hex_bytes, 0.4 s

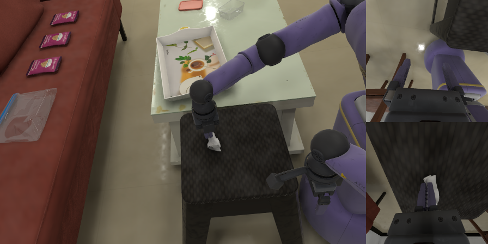R -40 743 598, 0 100 1, 98 -1 19, 2. L 191 669 337, 0 100 0, -2 0 100, 68. Camera 826, -12 74 66, 99 16 0

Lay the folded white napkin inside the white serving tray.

8058056D3800800800FFF7FB8027FC800800800000
